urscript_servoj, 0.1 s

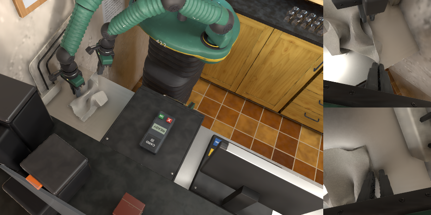R joints 2 59 -3 82 5 39 -2, 568 -232 925, 0 0 -100, -9 -100 0, 12. L joints -28 52 27 93 -41 30 43, 429 -201 983, 15 -18 -97, -56 -83 7, 2. Torso joints 780. Base. Camera 997 412 1966, -50 -22 -84, -55 83 11
servoj([0.0292, 1.0370, -0.0580, 1.4290, 0.0803, 0.6791, -0.0333]) # right
rq_move(227) # right
servoj([-0.4867, 0.9113, 0.4669, 1.6184, -0.7119, 0.5226, 0.7583]) # left
rq_move(251) # left
set_torso([0.780])
set_base([0.000, 0.000, 0.0000])

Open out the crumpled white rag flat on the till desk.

servoj([0.0308, 1.0744, -0.0540, 1.3725, 0.0752, 0.6988, -0.0437]) # right
servoj([-0.4821, 0.9047, 0.4739, 1.6150, -0.7052, 0.5332, 0.7515]) # left
rq_move(255) # left
